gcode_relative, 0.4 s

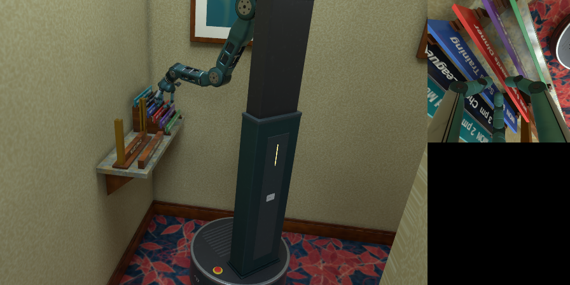R 567 190 902, 20 23 -95, -97 20 -15, 27, tips 0 -22 153, 19 11 152, -19 11 152. Base. Camera -1113 936 1529, 76 -50 -42, -53 -85 5

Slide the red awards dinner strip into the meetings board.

G91 G1 X-0.9 Y0.3 Z-21.4 A0.0 B0.0 C0.0 S27.9
